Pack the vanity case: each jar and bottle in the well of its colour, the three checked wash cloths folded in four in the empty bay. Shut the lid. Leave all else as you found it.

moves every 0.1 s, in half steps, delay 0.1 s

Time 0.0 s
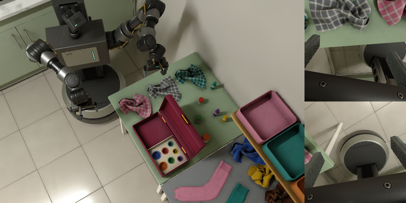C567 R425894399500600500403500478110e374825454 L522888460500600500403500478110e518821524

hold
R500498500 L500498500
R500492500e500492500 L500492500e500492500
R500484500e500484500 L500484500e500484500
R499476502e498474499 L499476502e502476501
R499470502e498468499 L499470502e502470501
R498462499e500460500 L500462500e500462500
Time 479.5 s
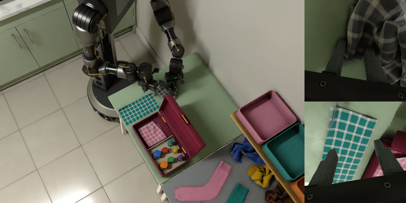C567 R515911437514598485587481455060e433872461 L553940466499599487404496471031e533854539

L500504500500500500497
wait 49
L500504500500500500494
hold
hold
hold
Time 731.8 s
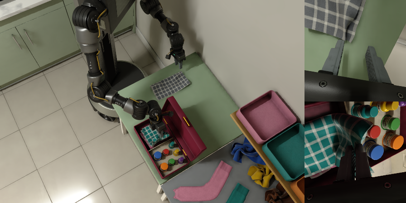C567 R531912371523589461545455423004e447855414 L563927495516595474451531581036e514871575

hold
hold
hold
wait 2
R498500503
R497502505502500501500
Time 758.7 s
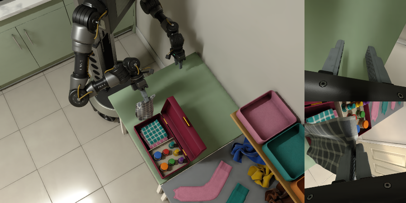C567 R510869406538567436534426442005e424845403 L563927495516595474451531581036e514871575

hold
hold
hold
hold
hold
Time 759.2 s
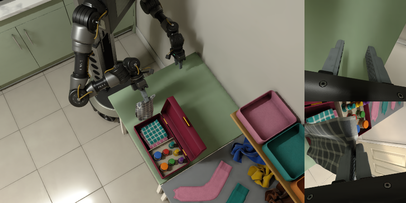C567 R510869406538567436534426442005e424845403 L563927495516595474451531581036e514871575

hold
hold
R501498498
R502496497
R506492492
R509490487497498501500
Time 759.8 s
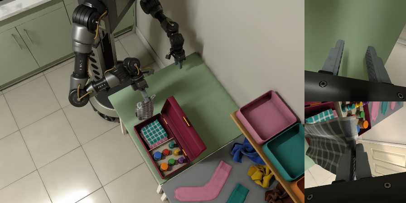C567 R510868406538567436534426442005e424845403 L563927495516595474451531581036e514871575

R513490482
R518492478500500500500
R519500477503500502500
R517508475503500502500
R514516480505500503500
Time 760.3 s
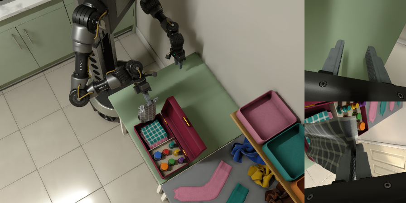C567 R514867401538568437535426442005e425845403 L563927495516595474451531581036e514871575

R511520484506500502500
R507526490507500505500
R506528492505500503500
R505532493507500505500
R505528489505500503500
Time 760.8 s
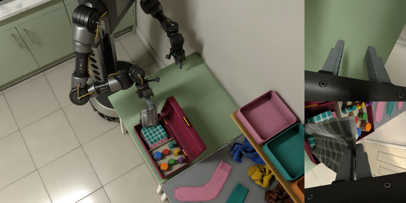C567 R517874397536572441537431438005e424849407 L563927495516595474451531581036e514871575

R508526489505500503500
R509524484505500503500
R511522484506500502500
R513520482506500502500
R512518479503500502500
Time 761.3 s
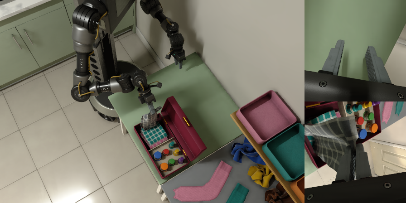C567 R519880393534576445539435434005e425855415 L563927495516595474451531581036e514871575

R512518479503500502500
R512514479
R509514487503500502500
R505508489
R503504495
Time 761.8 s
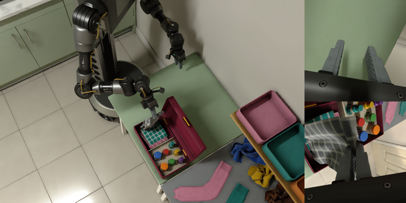C567 R522884388532579447540438433005e428859422 L563927495516595474451531581036e514871575

hold
hold
hold
R500500500
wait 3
R499498502
R498494503
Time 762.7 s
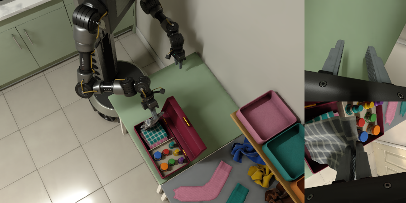C567 R522885388532579447540438432005e429860423 L563927495516595474451531581036e514871575

R495488507498500499500
R495482511497500498500
R491476513495500497500
R490474515493500495500
R490470518493500495500
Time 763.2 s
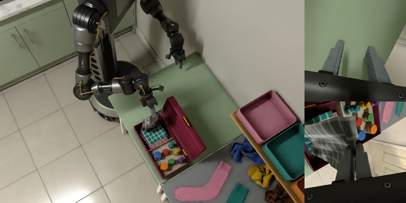C567 R521880390534576445539435434005e427858419 L563927495516595474451531581036e514871575

R490468518492500497500
R489470519494500498500
R487472518492500497500e495464458
R487474522493500495500e496466461
R484476523493498495500e498468464
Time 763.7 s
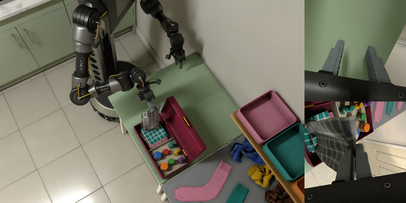C567 R518873395536571440536430439005e425849407 L563927495516595474451531581036e514871575

R483480525495498497500e499478477
R482482526495500497500
R483486527495500497500
R482488529
R482492529496500499500
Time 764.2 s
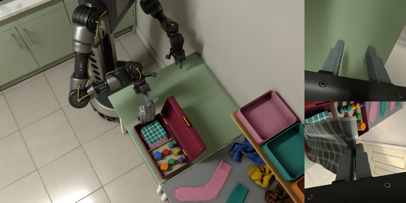C567 R513868401539567436534425443005e425842400 L563927495516595474451531581036e514871575

R481498531
R482502529497500498500
R482508529
R486512524
R488518521
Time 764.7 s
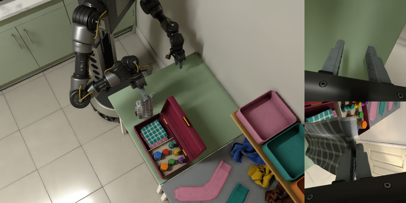C567 R509868409540565435533424444005e425842400 L563927495516595474451531581036e514871575

R493524514502500501500
R495528507503500502500
R501530498505500503500
R506528492505500503500
R509524484505500503500
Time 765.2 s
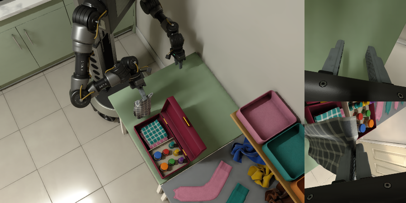C567 R508875411539567437534426442005e425843401 L563927495516595474451531581036e514871575

R512520479507500505500
R515516474507500505500
R517514473507500505500
R517510473505500503500
R518510474505500503500
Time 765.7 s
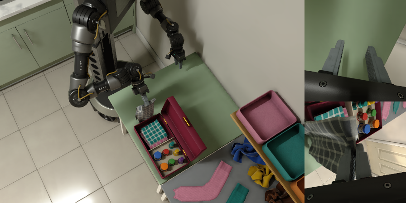C567 R511880405536572441537431438005e423844402 L563927495516595474451531581036e514871575

R519510472506500502500
R519510469506500502500
R518508471503500502500
R518508471502500501500
R518508471503500502500
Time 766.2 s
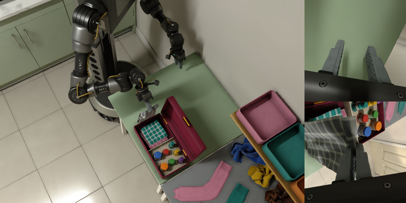C567 R516883397534576444539435435005e422851410 L563927495516595474451531581036e514871575

R518508471
R516508477503500502500
R512502479
R506506487502500501500
R504502491
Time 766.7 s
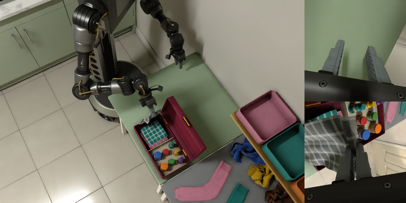C567 R520885391533578446540437433005e426858419 L563927495516595474451531581036e514871575

hold
hold
hold
hold
hold
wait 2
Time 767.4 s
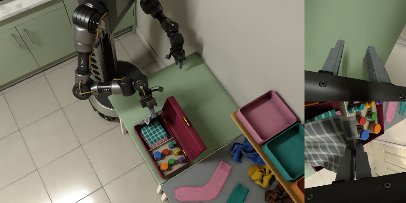C567 R520885390533578446540437433005e426858419 L563927495516595474451531581036e514871575

hold
R501500498502500501500
R502502497
R503508495
R504510491502500501500
R506512487
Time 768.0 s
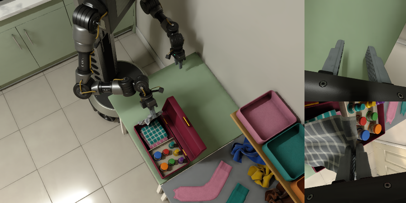C567 R521886389532578446540438433005e427859421 L563927495516595474451531581036e514871575

R508516489503500502500
R510516485503500502500
R510518485
R510516485503500502500
R509516484503500502500
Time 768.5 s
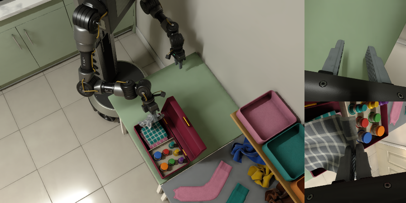C567 R523890386531580449541440431005e431862426 L563927495516595474451531581036e514871575

R509518487505500503500
R507520486503500502500
R507520486503500502500
R509520487503500502500
R508518489505500503500
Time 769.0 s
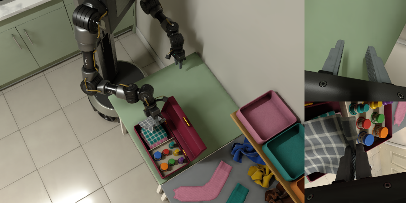C567 R525895382529583452542444429005e435864429 L563927495516595474451531581036e514871575

R508518489
R507516490503500502500
R506512492
R503508495
R501506496
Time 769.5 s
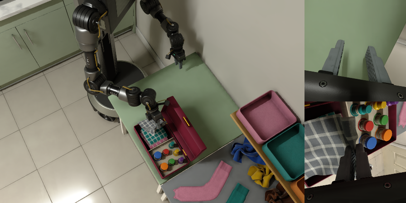C567 R527899379528585454543447427005e440864430 L563927495516595474451531581036e514871575

R499504497502500501500
R500500500
hold
hold
hold
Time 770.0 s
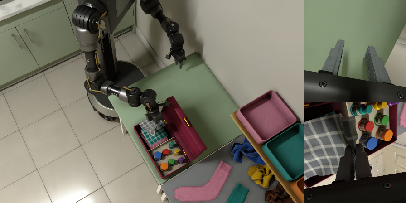C567 R527900379527585455544447427005e440865430 L563927495516595474451531581036e514871575

hold
R501500498
R502500497
R505502493
R507502490
R507502486502500501500
R510502482
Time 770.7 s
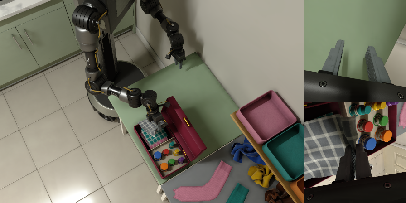C567 R528900377527585455544447427005e441864429 L563927495516595474451531581036e514871575

R513502482
R511502481502500501500
R511500481
R511502481
R513502482502500501500
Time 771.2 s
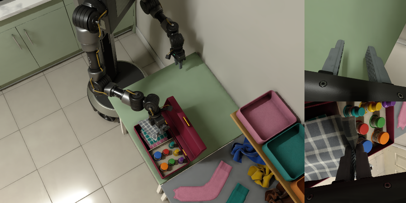C567 R531901372526586456544449426005e446863428 L563927495516595474451531581036e514871575

R510502482
R509502484
R506500487
R506500492502500501500
R503500495
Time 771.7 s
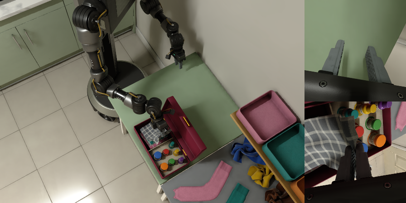C567 R533901368526586457544449426005e450862426 L563927495516595474451531581036e514871575

hold
hold
hold
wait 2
R500502500
R499504502
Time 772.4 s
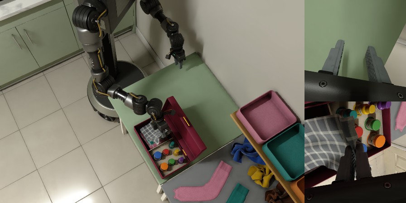C567 R534901367526587457545450426005e451862426 L563927495516595474451531581036e514871575

R499508502502500501500
R498512503
R499516504504500501500
R497520505
R497522505503500502500
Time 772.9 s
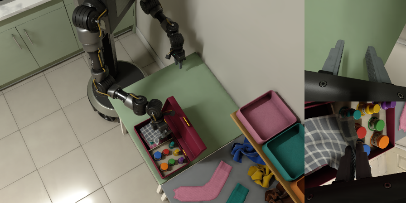C567 R533904368525588459545452425005e451862426 L563927495516595474451531581036e514871575

R495522507502500504500
R497518505503500502500
R498514503
R499510502
R499506502502500501500
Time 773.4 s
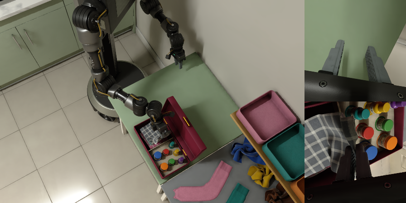C567 R533909369524589461545454424005e452862427 L563927495516595474451531581036e514871575

hold
hold
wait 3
R499500502
R497500505
R494498508
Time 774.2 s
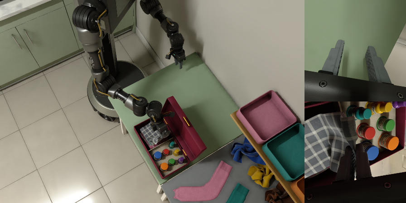C567 R532910369523589461546455423005e452862427 L563927495516595474451531581036e514871575

R492498511
R489496516
R486496520
R485496521
R485500521
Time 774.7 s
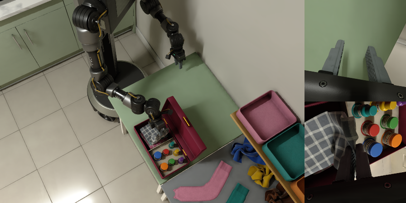C567 R530909373523589461546455423005e449864429 L563927495516595474451531581036e514871575

R485502521
R485504521
R488508521
R488510521
R486510520
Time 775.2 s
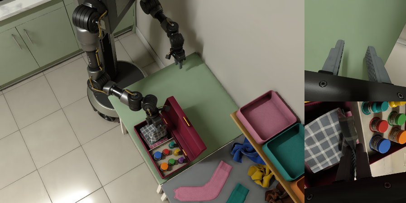C567 R526910379523589461546455423005e444865432 L563927495516595474451531581036e514871575

R485510519
R485512519
R487514518
R489514516
R490516515498500499500e481500504
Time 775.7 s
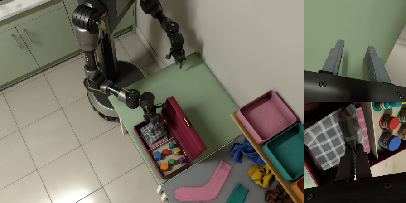C567 R523913383523589461546455423005e439866434 L563927495516595474451531581036e514871575

R490518515
R490520515
R492516511498500499500
R494512508
R495508507
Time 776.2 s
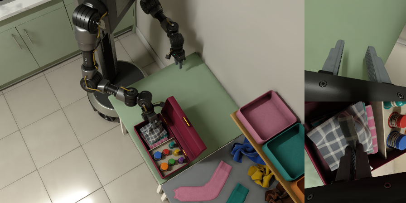C567 R520917387524588460545453424005e434866434 L563927495516595474451531581036e514871575

R498506506
hold
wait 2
R499502502
R499502502498500499500
R498504503497500498500
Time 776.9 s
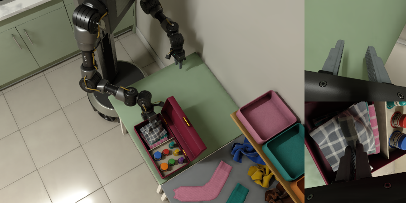C567 R520919388524588460545453424005e433866434 L563927495516595474451531581036e514871575

R498506503495500497500
R495510504493500495500
R497512505493500495500
R495514507492500497500
R495514507492500497500
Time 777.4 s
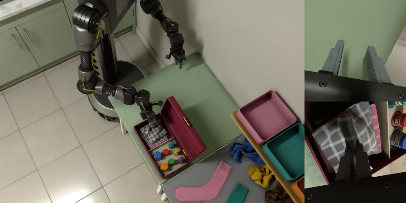C567 R519921389527586456544448426005e429864430 L563927495516595474451531581036e514871575

R495514507493500495500
R495512507493500495500
R497510505495500497500
R498510503495500497500
R499508502
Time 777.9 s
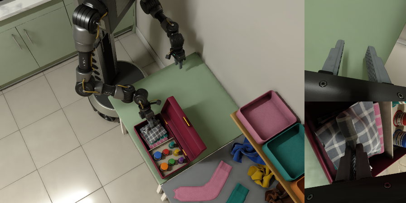C567 R518924390530582451542443429005e427862426 L563927495516595474451531581036e514871575

R499504502
hold
hold
hold
R500500500500500500515
R500500500500500500509
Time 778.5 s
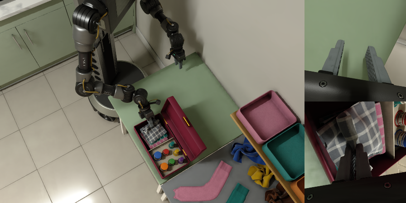C567 R518925391530581450541442430005e427862426 L563927495516595474451531581036e514871575

hold
hold
R500500500500500500512
hold
hold
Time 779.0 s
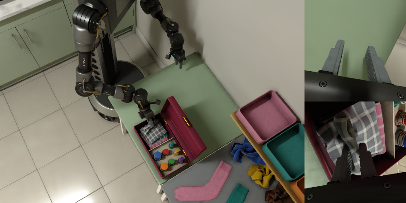C567 R518925390530581450541442430014e427862426 L563927495516595474451531581036e514871575

hold
hold
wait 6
R499496502
R499494502
R498490503
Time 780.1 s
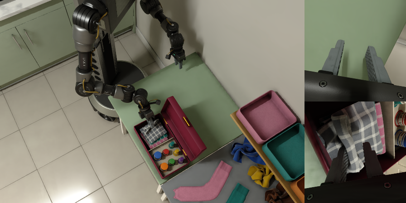C567 R518925391530581450541442430026e427862426 L563927495516595474451531581036e514871575

R497488505
R494482508502500501500
R494478508503500502500
R493474510503500502500
R495476511503500502500
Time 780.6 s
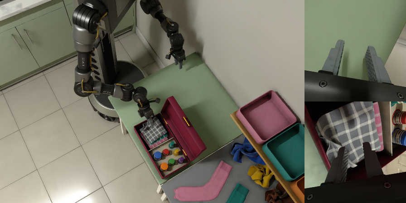C567 R517921392530582451542443429026e425861426 L563927495516595474451531581036e514871575

R496474509503500502500
R497476508505500503504
R497480505
R497482505503500502500
R497488505
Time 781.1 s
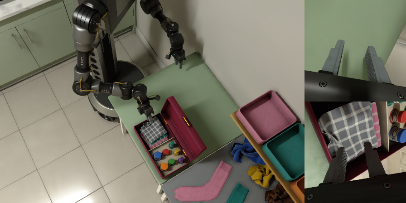C567 R516915394528584454543446428030e423862428 L563927495516595474451531581036e514871575

R498492503502500501500
hold
hold
hold
R499500497502500501500
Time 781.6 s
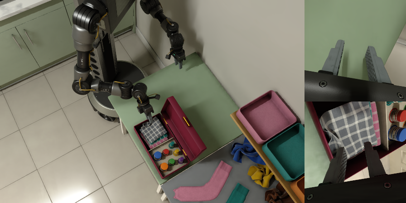C567 R515913395527585455543447427030e423862429 L563927495516595474451531581036e514871575

R498502496503500502500
R497504493507500505500
R495506489510500507496
R493508485514500507500
R491510482516500509500
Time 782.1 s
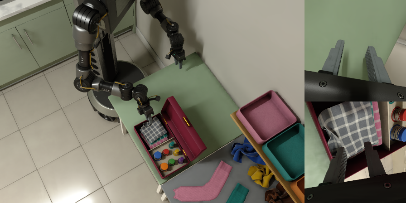C567 R515914393525587458545451425030e426866436 L563927495516595474451531581036e514871575

R489512480516500511500
R489512480516500511494
R489512480518502513500
R489510480516502511500
R491508484515500510500
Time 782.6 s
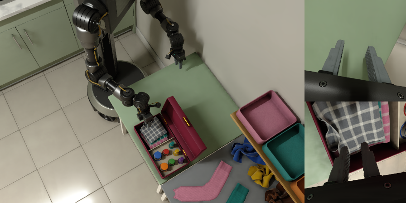C567 R512917388517595473548468419020e441870448 L563927495516595474451531581036e514871575

R492506487511500508500
R496504492508500506500
R496502495505500503500
hold
R498500499
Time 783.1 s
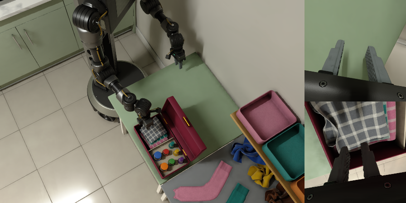C567 R510919385511598482550479416020e450870448 L563927495516595474451531581036e514871575

hold
hold
R500500500500504500500
R500500500502508501500
R499500502502512501500
R501498503502518501500
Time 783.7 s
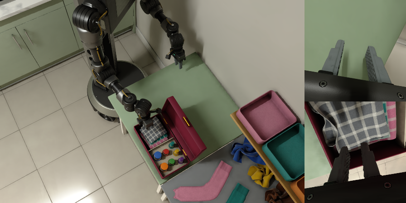C567 R510919385510598482548480415020e450870448 L563927495516595474451531581036e514871575

R502500504503526502500
R502500504506532502496
R501500506506534502500
R501500506504534501500
R501500506504534501500
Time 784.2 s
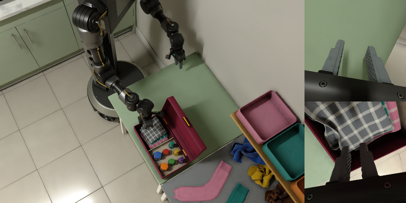C567 R510919386505599484527484405016e451869447 L563927495516595474451531581036e514871575

R503498507506534502497
R504498505506534502500
R504500505506534502500
R501500506506534499500
R501500506506536499500
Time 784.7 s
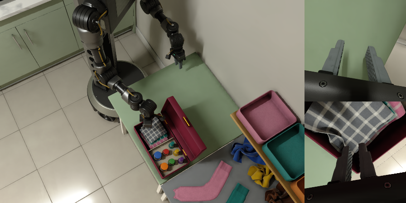C567 R511919387499599488497488401013e453868445 L563927495516595474451531581036e514871575

R503500507506536499500
R503500507506534499496
R501502506504534501500
R501504506504534501500
R501504506504534501500
